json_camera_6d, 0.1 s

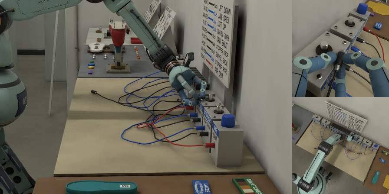R 172 1 1623, 43 60 -67, -90 37 -24, 14, tips 0 -16 147, 11 7 145, -14 9 147. Base. Camera 1344, 2 -96 -28
{"arm": {"position": [0.172, 0.001, 1.623], "rotation": [-0.106, -0.708, -0.698, -0.896, 0.372, -0.242], "gripper": 0.014, "thumb": [0.000, -0.016, 0.147], "index": [0.011, 0.007, 0.145], "middle": [-0.014, 0.009, 0.147]}, "base": [0.000, 0.000, 0.000]}

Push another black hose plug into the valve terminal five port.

{"arm": {"position": [0.172, 0.001, 1.623], "rotation": [-0.105, -0.708, -0.698, -0.896, 0.373, -0.243], "gripper": 0.012, "thumb": [0.000, -0.012, 0.147], "index": [0.014, 0.008, 0.147], "middle": [-0.011, 0.007, 0.147]}, "base": [0.000, 0.000, 0.000]}
